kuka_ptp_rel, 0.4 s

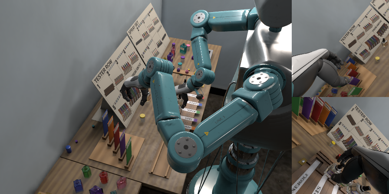R joints 82 13 -123 118 25 -84 122, 361 -32 90, 1 0 -100, 100 4 1, 42, tips 15 18 125, 24 75 126, 6 76 126. L joints 68 59 -54 126 57 -84 49, 464 232 318, 0 0 -100, -99 17 0, 42, tips 15 -18 124, 24 -75 126, 6 -75 125. Torso joints 374. Base. Camera 148 934 1030, 27 -69 -67, -93 -36 0

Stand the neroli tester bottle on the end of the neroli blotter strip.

R: PTP_REL {A1 8.31, A2 4.36, A3 5.95, A4 4.25, A5 9.49, A6 0.36, A7 -5.02}
R: GRIP(42.3)
L: PTP_REL {A1 0.16, A2 -0.12, A3 0.03, A4 -0.05, A5 0.08, A6 -0.18, A7 0.00}
SET_torso({t1 -0.8})
